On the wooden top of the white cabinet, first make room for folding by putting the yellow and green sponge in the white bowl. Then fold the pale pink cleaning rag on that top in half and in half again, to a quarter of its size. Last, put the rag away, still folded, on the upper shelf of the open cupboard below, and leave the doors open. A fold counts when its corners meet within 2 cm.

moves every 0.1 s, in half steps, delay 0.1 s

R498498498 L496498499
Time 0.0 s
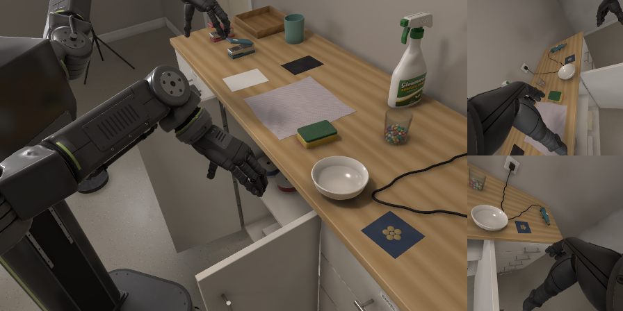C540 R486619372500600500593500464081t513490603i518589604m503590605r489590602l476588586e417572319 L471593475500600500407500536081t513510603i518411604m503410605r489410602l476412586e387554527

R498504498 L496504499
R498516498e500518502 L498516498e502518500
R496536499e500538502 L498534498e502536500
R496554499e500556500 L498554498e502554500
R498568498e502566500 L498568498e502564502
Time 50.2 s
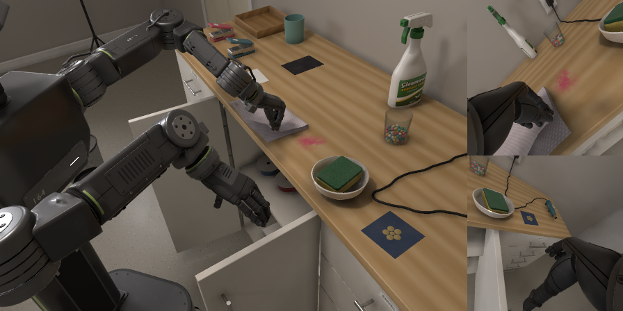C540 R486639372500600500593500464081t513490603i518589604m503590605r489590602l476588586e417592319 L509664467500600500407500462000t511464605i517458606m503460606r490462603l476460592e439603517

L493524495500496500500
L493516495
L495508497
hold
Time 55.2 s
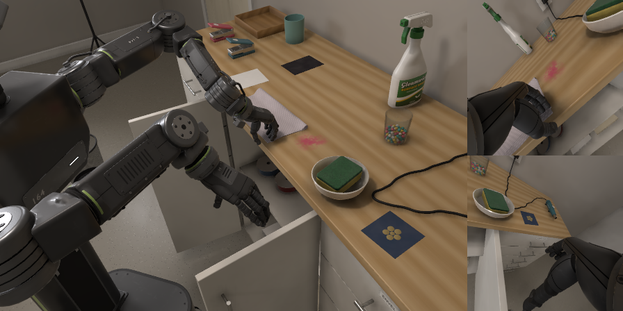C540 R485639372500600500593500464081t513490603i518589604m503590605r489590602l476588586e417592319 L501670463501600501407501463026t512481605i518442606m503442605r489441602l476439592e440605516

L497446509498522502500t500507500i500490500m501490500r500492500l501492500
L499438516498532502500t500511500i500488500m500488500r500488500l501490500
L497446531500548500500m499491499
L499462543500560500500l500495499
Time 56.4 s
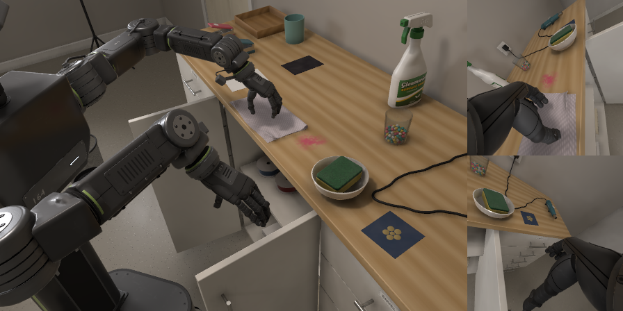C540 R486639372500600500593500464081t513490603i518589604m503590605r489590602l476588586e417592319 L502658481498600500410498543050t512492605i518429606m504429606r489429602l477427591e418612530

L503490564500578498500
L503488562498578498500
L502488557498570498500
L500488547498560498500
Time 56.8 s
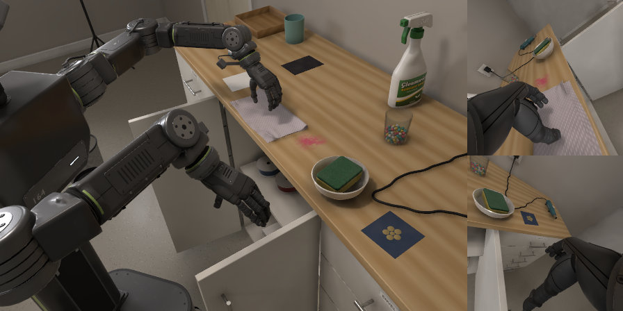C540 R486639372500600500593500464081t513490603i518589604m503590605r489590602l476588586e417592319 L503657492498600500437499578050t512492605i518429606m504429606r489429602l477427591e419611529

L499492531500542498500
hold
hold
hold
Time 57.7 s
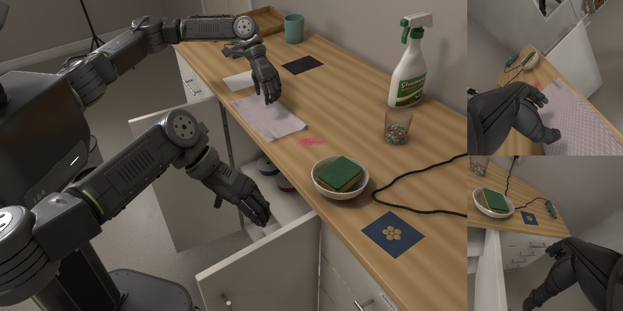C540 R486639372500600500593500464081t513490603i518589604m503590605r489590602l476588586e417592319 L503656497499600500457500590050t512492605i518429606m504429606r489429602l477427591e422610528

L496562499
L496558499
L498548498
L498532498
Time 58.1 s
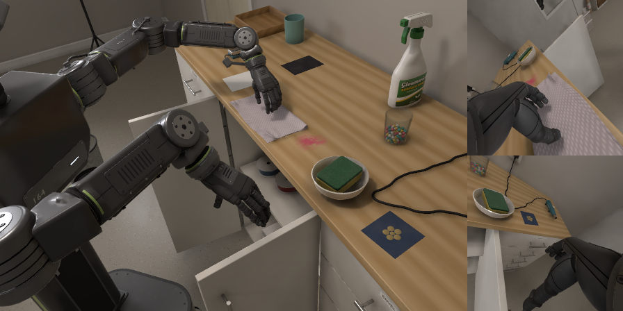C540 R486639372500600500593500464081t513490603i518589604m503590605r489590602l476588586e417592319 L503666497500600500455500589050t512492605i518429606m504429606r489429602l477427591e422610528

hold
hold
hold
hold
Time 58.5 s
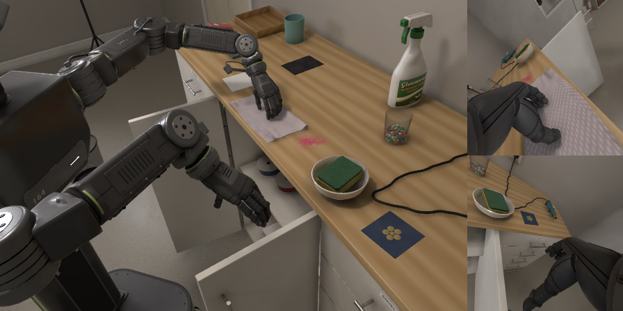C540 R486639372500600500593500464081t513490603i518589604m503590605r489590602l476588586e417592319 L503669497500600500455500589050t512492605i518429606m504429606r489429602l477427591e423610527

hold
L496500499
L496502499
L496504499
L498504498
hold
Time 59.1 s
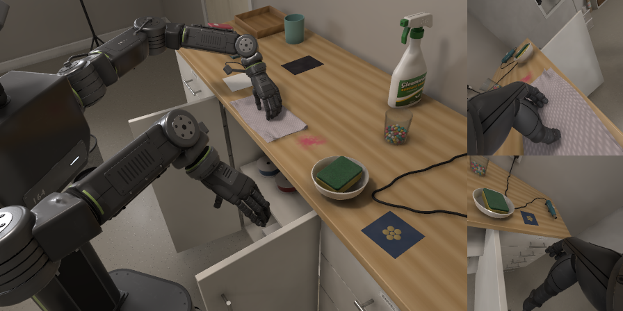C540 R486639372500600500593500464081t513490603i518589604m503590605r489590602l476588586e417592319 L503670497500600500455500589050t512492605i518429606m504429606r489429602l477427591e423610527

hold
hold
L498504500i500500499m499500500
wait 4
Lt501500500
hold
hold
Lt500495500i500506500m500505500r500505500l500506500
hold
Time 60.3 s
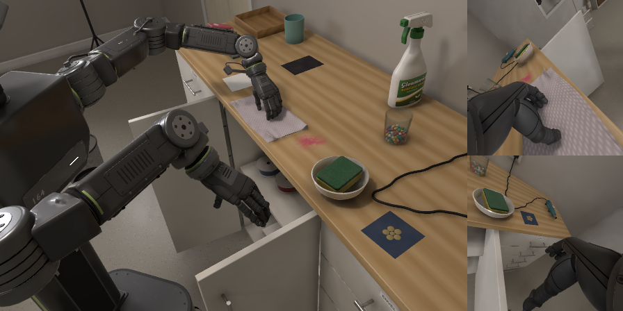C540 R485639372500600500593500464081t513490603i518589604m503590605r489590602l476588586e417592319 L503670497500600500455500589050t513492604i518429605m503429605r489429602l477427591e423610527

Lr500505500l500506500
Lt500495500i500504500m500505500r500505500l500506500
Lt500495500i500504500m500505500r500505500l500506500
Li500504500r500506500l500506500
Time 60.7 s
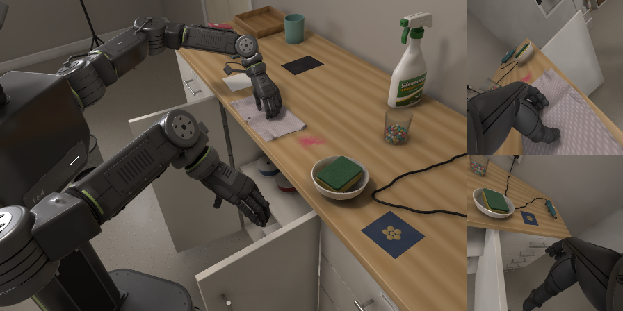C540 R485639372500600500593500464081t513490603i518589604m503590605r489590602l476588586e417592319 L503670497500600500455500589042t512490604i518436605m503435605r489435603l477436591e423610527

Lt500495500i500504500m500504500r500506500l500505500
Lt500495500i500504500m500504500r500506500l500505500
Lt500495500m500504500r500506500l500505500
Lt500494500i500504501m500504501r500506500l500505500
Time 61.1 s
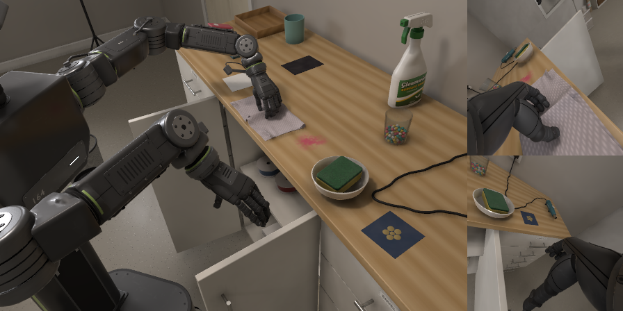C540 R485639372500600500593500464081t513490603i518589604m503590605r489590602l476588586e417592319 L503670497500600500455500589036t512488605i518440605m503439605r489442603l477442591e423610527

Lt500494500m500504501r500506500l500504500
Lt500494500i500504500m500505500r500506500l500504500
Lt500494500i500506500m500506500r500506500l500504500
Lt500494500i500506500m500506500r500506499l500504500
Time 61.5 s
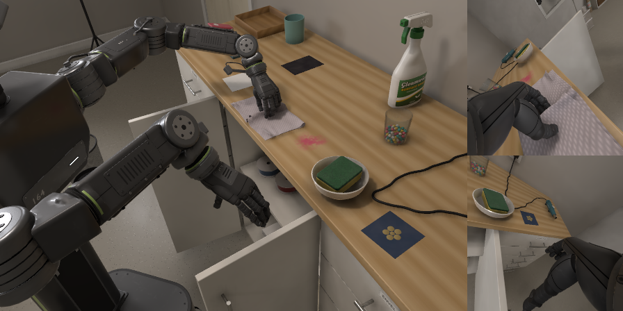C540 R485639371500600500593500464081t513490603i518589604m503590605r489590602l476588586e417592319 L503670497500600500455500589026t512483605i518444605m503445605r489450603l477448591e423610527

Lt500493500i500505500m500505500r500506499l500504500
Lt501493500i500506500m500506500r500506500l500504500
Lt501492500i500506500m500505500r500505500l500505500
Lt501492500i500506500m500506500r500505500l500505500
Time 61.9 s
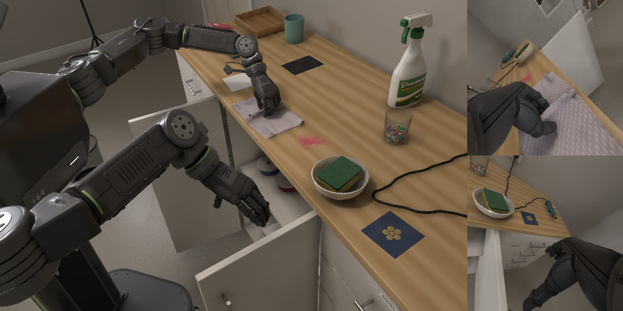C540 R485639372500600500593500464081t513490603i518589604m503590605r489590602l476588586e417592319 L503669497500600500455500589014t512478605i518451606m503451606r489457602l477453592e423610527

Lt500492499i500506499m500506499r500504500l500505500
Lt500491499i500506499m500506500l500505500
L498504498t500491499i500506499m500506500
Lt500497500m500505500
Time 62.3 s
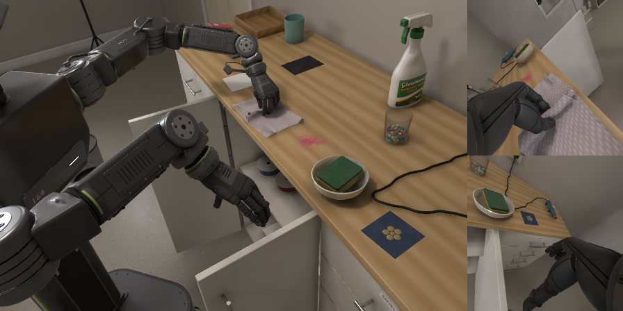C540 R485639372500600500593500464081t513490603i518589604m503590605r489590602l476588586e417592319 L503669497500600500455500589003t512473605i518457606m503458606r489461603l476459592e423610527

Lt501492498i500503499m500502499
L496504501t501485496i499506498m501504498
Lt502479493i499508497m501505497
Lt502479493
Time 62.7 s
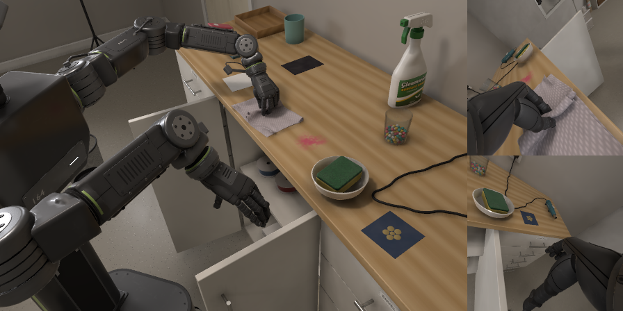C540 R485639372500600500593500464081t513490603i518589604m503590605r489590602l476588586e417592319 L503669497500600500455500589001t512473606i518459605m503459606r489462602l476460592e423610527

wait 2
L499484496
L501462494
L506438489
L511416484
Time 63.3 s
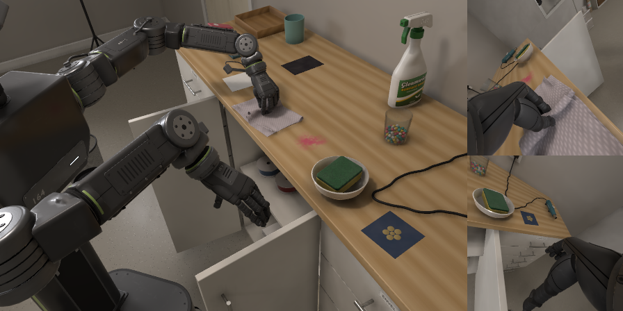C540 R486639372500600500593500464081t513490603i518589604m503590605r489590602l476588586e417592319 L503668497500600500455500589000t512472606i518459605m503459606r489462602l476460592e423610527

L521404478
L530396472
L540392471
L542394470
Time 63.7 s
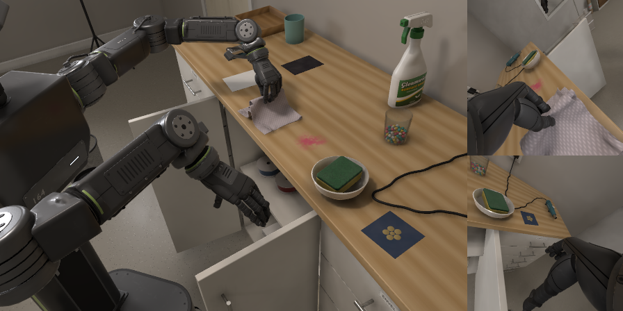C540 R485639372500600500593500464081t513490603i518589604m503590605r489590602l476588586e417592319 L506655494500600500455500589000t512472606i518459605m503459606r489462602l476460592e424609527

L536408473
L527426479
L516454487
L507474493
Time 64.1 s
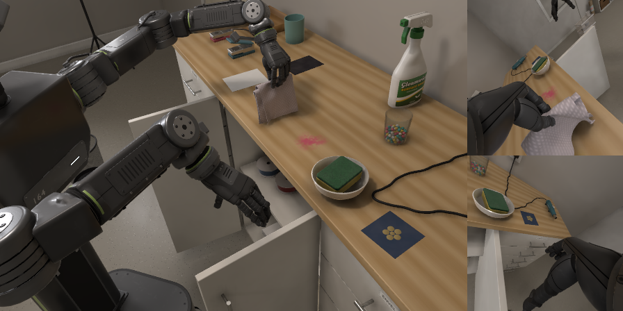C540 R486639372500600500593500464081t513490603i518589604m503590605r489590602l476588586e417592319 L512640490500600500455500589000t512472606i518459605m503459606r489462602l476460592e432604522

hold
hold
hold
hold
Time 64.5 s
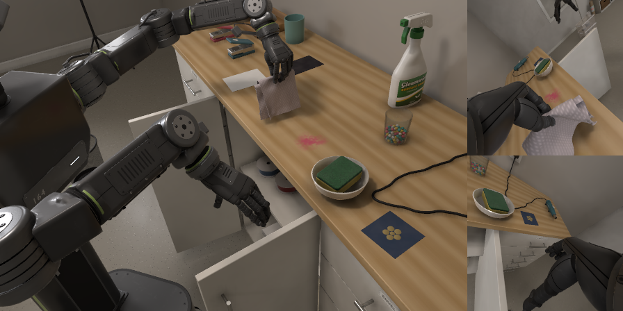C540 R486639372500600500593500464081t513490603i518589604m503590605r489590602l476588586e417592319 L513638490500600500455500589000t512472606i518459605m503459606r489462602l476460592e432604522

hold
hold
hold
hold
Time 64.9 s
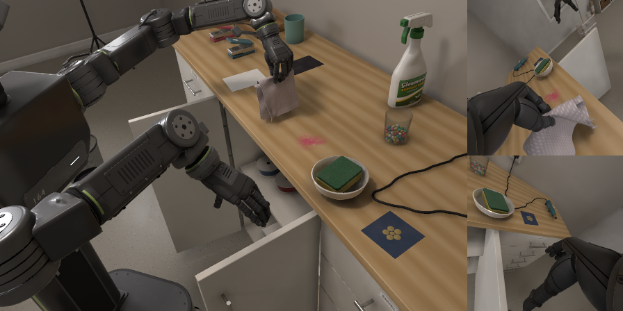C540 R486639372500600500593500464081t513490603i518589604m503590605r489590602l476588586e417592319 L513638490500600500455500589000t512472606i518459605m503459606r489462602l476460592e432604522

hold
hold
hold
hold
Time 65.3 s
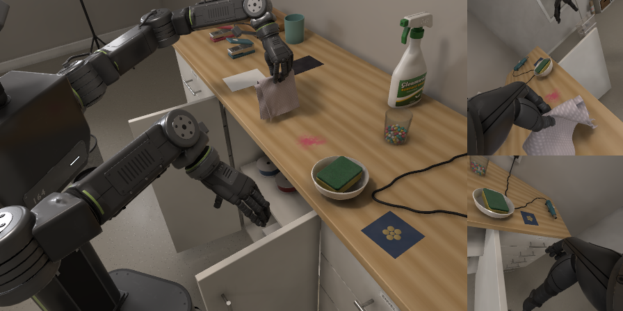C540 R486639372500600500593500464081t513490603i518589604m503590605r489590602l476588586e417592319 L513638490500600500455500589000t512472606i518459605m503459606r489462602l476460592e432604522

hold
hold
hold
hold
